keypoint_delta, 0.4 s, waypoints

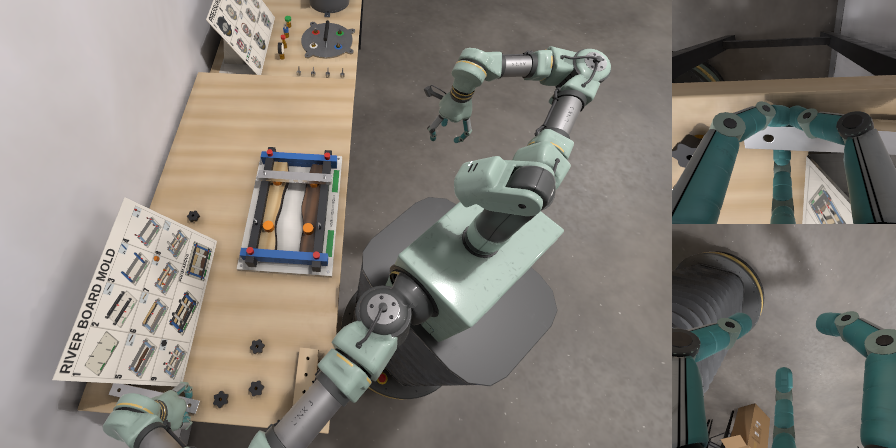R 327 831 711, 0 100 0, 91 0 40, 64, tips 0 -40 147, 35 20 147, -35 20 146. L -403 987 -53, 0 100 0, -92 0 -40, 18, tips 0 11 143, 6 3 142, -28 -19 146. Base. Camera 1002, -1 90 43, 100 1 0

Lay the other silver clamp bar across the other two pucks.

R500500500505501501496500499t500499499i500500500m499500500 L515499486495500500504500502t500477483i470511473m538525475 B500500500
